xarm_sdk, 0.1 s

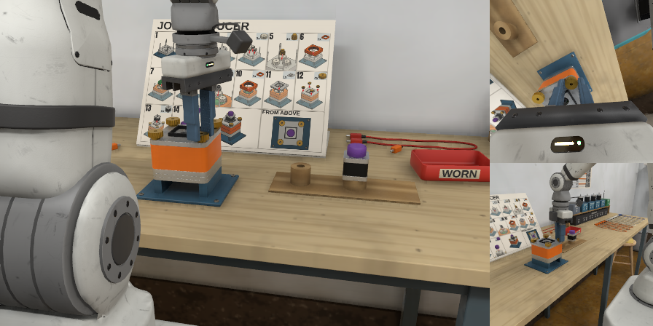R 460 10 120, 0 0 -100, -92 38 0, 24. Base. Camera -222 -220 334, 91 21 -35, 22 -97 -1
arm.set_servo_cartesian([460.1, 10.1, 119.9, -179.9, 0.0, -112.4])
arm.set_gripper_position(186)
base.move(0.0, 0.0, 0.0)

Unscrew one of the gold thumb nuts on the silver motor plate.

arm.set_servo_cartesian([459.4, 9.8, 119.7, -179.9, 0.0, -94.4])
arm.set_gripper_position(156)
